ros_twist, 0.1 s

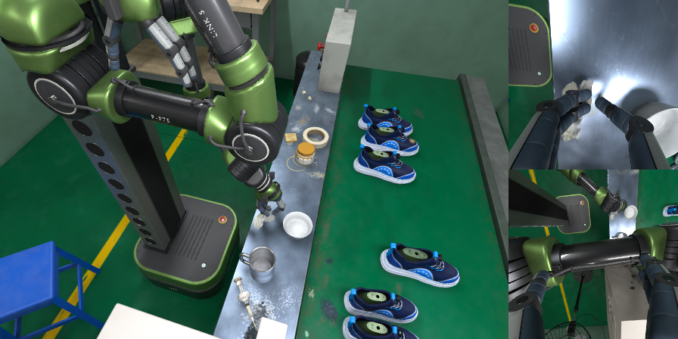R 262 -217 1399, 0 0 -100, 100 0 0, 126, tips 0 -75 146, 12 74 147, -12 74 147. L 458 -52 768, 11 0 -99, 99 0 11, 5, tips 0 11 145, 12 -11 147, -12 -10 147. Camera 573 -612 1680, -19 61 -77, 96 29 -1

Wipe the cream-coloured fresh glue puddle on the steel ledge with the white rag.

right_twist: {linear: {x: 0.000, y: 0.000, z: 0.000}, angular: {x: 0.00, y: 0.00, z: 0.00}}
right_gripper: {position: 0.126}
right_thumb: {thumb_x: 0.000, thumb_y: 0.000, thumb_z: 0.000}
right_index: {index_x: 0.000, index_y: 0.000, index_z: 0.000}
right_middle: {middle_x: 0.000, middle_y: 0.000, middle_z: 0.000}
left_twist: {linear: {x: -0.009, y: 0.022, z: -0.001}, angular: {x: -0.01, y: -0.03, z: 0.00}}
left_gripper: {position: 0.006}
left_thumb: {thumb_x: 0.000, thumb_y: 0.000, thumb_z: 0.000}
left_index: {index_x: 0.000, index_y: 0.000, index_z: 0.000}
left_middle: {middle_x: 0.000, middle_y: 0.000, middle_z: 0.000}
